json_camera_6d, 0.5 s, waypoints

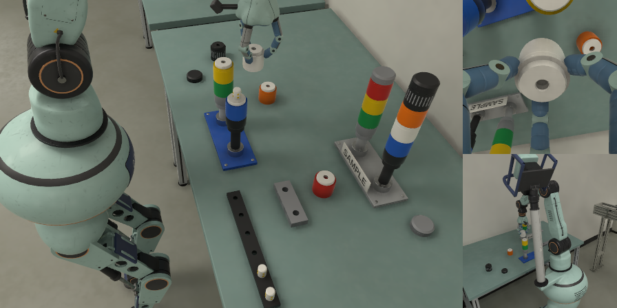R 57 -241 1003, -1 68 73, 51 -63 59, 41, tips 0 -29 146, 28 17 146, -21 13 146. Base. Camera 804, 1 -69 -73
{"arm": {"position": [0.057, -0.241, 1.003], "rotation": [-0.860, -0.378, 0.343, 0.510, -0.630, 0.585], "gripper": 0.041, "thumb": [0.000, -0.029, 0.146], "index": [0.028, 0.017, 0.146], "middle": [-0.021, 0.013, 0.146]}, "base": [0.000, 0.000, 0.000]}

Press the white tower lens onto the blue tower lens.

{"arm": {"position": [0.012, -0.195, 0.916], "rotation": [-0.860, -0.378, 0.344, 0.511, -0.624, 0.592], "gripper": 0.027, "thumb": [0.000, 0.004, 0.128], "index": [-0.012, -0.007, 0.119], "middle": [0.016, -0.009, 0.117]}, "base": [0.000, 0.000, 0.000]}
